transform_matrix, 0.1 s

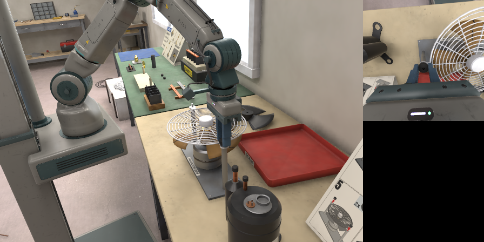R 352 -437 176, 0 0 -100, 21 98 0, 24. Camera -35 -970 560, 40 80 -44, 87 -48 -8
matrix: -0.977 0.215 0.003 0.352 0.215 0.977 0.002 -0.437 -0.003 0.003 -1.000 0.176; gripper: 0.024

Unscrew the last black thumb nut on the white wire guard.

matrix: -0.939 -0.344 0.001 0.352 -0.344 0.939 0.004 -0.436 -0.003 0.003 -1.000 0.176; gripper: 0.014
